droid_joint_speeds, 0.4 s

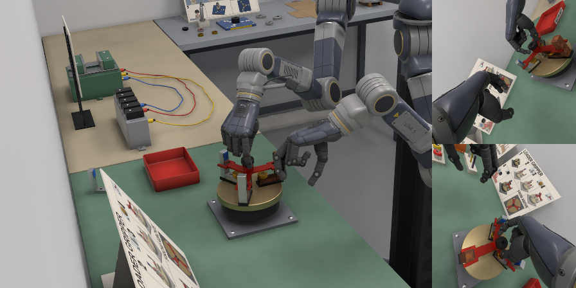R joints -51 53 22 71 -9 -85 -16, 517 171 1006, 0 0 -100, 70 71 0, 13, tips 1 28 124, 29 68 125, 6 44 71, -9 40 64, -21 40 57. L joints 75 37 -43 112 56 -86 -38, 470 360 1043, 33 13 -94, -83 51 -22, 46, tips 15 -16 124, 24 -77 125, 6 -77 125, -10 -40 66, -22 -39 60. Torso joints 622. Base. Camera 921 1373 1673, -24 -87 -44, -95 30 -8

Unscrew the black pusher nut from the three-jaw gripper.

[0.00, 0.00, 0.00, 0.00, 0.00, 0.00, 0.00, 0.80, 0.015, -0.004, 0.000, -0.015, 0.001, 0.000, 0.000, 0.000, 0.007, 0.000, 0.000, 0.000, 0.000, 0.000, 0.004, 0.00, 0.00, 0.00, 0.00, 0.00, 0.00, 0.00, 0.52, 0.000, 0.000, 0.000, 0.000, 0.000, 0.000, 0.000, 0.000, 0.000, 0.000, 0.000, 0.000, 0.000, 0.000, 0.000, 0.000, 0.000, 0.000, 0.000]
